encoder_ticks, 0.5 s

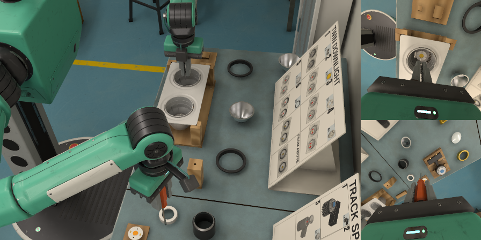R joints 106 69 -86 95 -82 107 -129, 551 -470 1063, 0 0 -100, -39 -92 0, 25. L joints 84 33 -83 116 -93 96 -8, 488 86 909, 0 0 -100, 100 0 0, 5. Torso joints 554. Base. Camera 738 -957 1868, -18 65 -74, 98 19 -6
3251,2833,1065,3133,1112,3270,579,25,3009,2420,1105,3365,991,3137,1962,5,554,0,0,2048

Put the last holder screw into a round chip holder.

3251,2833,1065,3133,1112,3270,579,0,2957,2441,1070,3364,925,3096,1941,6,554,0,0,2048
